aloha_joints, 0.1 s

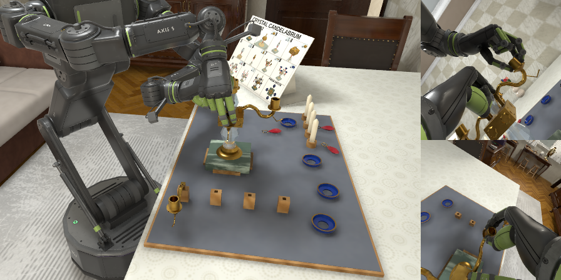R joints 89 0 -79 57 47 -98 108, 642 -12 229, 15 18 -97, 60 -80 -6, 14, tips 13 34 124, 24 59 124, 7 65 125, -10 43 56, -22 42 51. L joints 58 9 -81 91 -44 -105 68, 583 60 220, 72 55 -42, -50 -1 -87, 0, tips 21 -44 80, 17 -50 125, 6 -43 74, -10 -40 66, -22 -39 60. Torso joints 392. Base. Camera 1076 -569 616, -56 63 -54, 74 67 1
[1.004, 0.154, -1.422, 1.593, -0.773, -1.838, 1.182, 0.00, 0.021, -0.044, 0.080, 0.017, -0.050, 0.125, 0.006, -0.043, 0.074, -0.010, -0.040, 0.066, -0.022, -0.039, 0.060, 1.562, 0.003, -1.374, 0.988, 0.822, -1.710, 1.890, 0.14, 0.013, 0.034, 0.124, 0.024, 0.059, 0.124, 0.007, 0.065, 0.125, -0.010, 0.043, 0.056, -0.022, 0.042, 0.051, 0.392, 0.000, 0.000, 0.000]

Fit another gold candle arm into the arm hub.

[1.003, 0.154, -1.422, 1.592, -0.771, -1.838, 1.183, 0.00, 0.022, -0.045, 0.081, 0.018, -0.044, 0.123, 0.006, -0.043, 0.074, -0.010, -0.040, 0.066, -0.022, -0.039, 0.060, 1.562, 0.000, -1.375, 0.982, 0.823, -1.709, 1.889, 0.00, 0.018, 0.061, 0.113, 0.021, 0.046, 0.119, 0.006, 0.049, 0.118, -0.011, 0.043, 0.056, -0.021, 0.042, 0.051, 0.391, 0.000, 0.000, 0.000]
